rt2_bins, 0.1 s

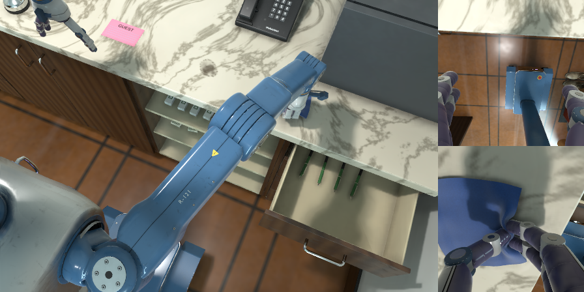R 685 -387 233, 7 3 -100, -95 -31 -7, 0, tips 0 -10 145, 12 2 147, -12 4 147. L 547 225 421, 0 0 -100, 0 -100 0, 126, tips 0 75 145, 12 -74 147, -12 -74 147. Camera 108 -401 1208, 36 15 -92, 40 -92 0

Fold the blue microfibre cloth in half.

0 118 128 127 132 130 123 255 128 128 128 128 128 128 128 128 128 128 128 128 128 128 128 0 128 128 128 128 128 128 128 128 128
